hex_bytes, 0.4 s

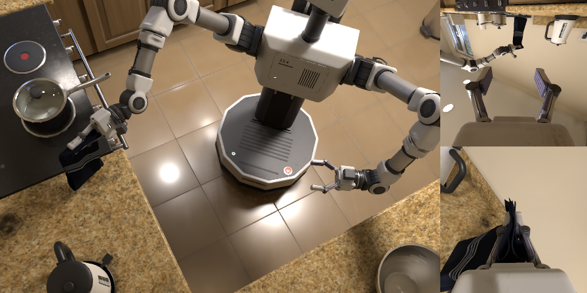R -327 1115 497, -70 1 -72, -41 -82 39, 4. L 413 1285 499, -100 0 9, -9 0 -100, 77. Camera 2317, 7 91 42, 100 -8 0

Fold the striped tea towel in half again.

69D8C885778476982CF06800800800800800800331
